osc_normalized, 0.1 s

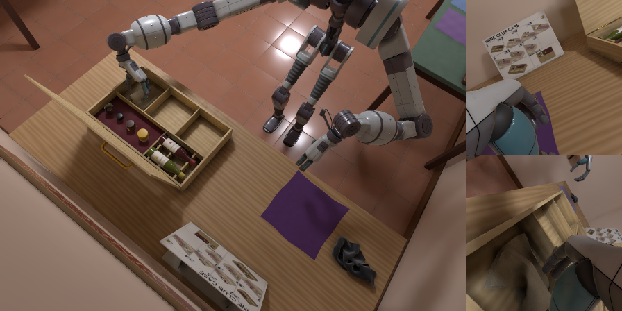R 830 -604 884, 40 4 -92, -8 100 1, 84, tips 21 6 153, 30 110 154, 6 111 154. L 649 265 973, 0 -14 -99, -100 1 0, 50, tips 21 -23 153, 30 -93 155, 6 -93 154. Base. Camera 1326 247 2197, -36 -18 -91, -60 80 8

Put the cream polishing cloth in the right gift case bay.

[0.009, -0.009, 0.001, 0.012, 0.000, -0.052, -0.35, 0.000, -0.011, -0.003, 0.000, 0.000, 0.000, 0.000, 0.000, 0.000, 0.000, 0.000, 0.000, 0.000, 0.000, 0.000, 0.17, 0.000, 0.000, 0.000, 0.000, 0.000, 0.000, 0.000, 0.000, 0.000, 0.000, 0.000, 0.000]
